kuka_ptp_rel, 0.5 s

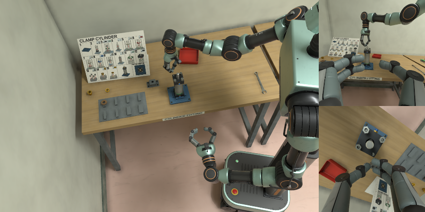R joints 45 4 54 3 -98 -55, 637 -274 1066, 0 0 -100, 61 79 1, 2, tips 0 -11 145, 12 7 146, -12 8 147. L joints -11 11 84 114 -73 -20, 422 95 1080, 37 -92 11, -93 -37 0, 29, tips 0 24 129, 12 -23 131, -12 -23 131. Torso joints 943. Base. Camera 371 761 2317, 19 -52 -84, -97 -21 -9

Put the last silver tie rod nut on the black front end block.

R: PTP_REL {A1 -2.83, A2 -1.34, A3 3.68, A4 -0.89, A5 -0.83, A6 0.66}
R: GRIP(0.0)
R: SET_thumb({thumb_x 0.0, thumb_y 0.9, thumb_z -0.1})
L: PTP_REL {A1 0.09, A2 -0.01, A3 -0.11, A4 -0.01, A5 -0.02, A6 0.01}
L: GRIP(29.0)
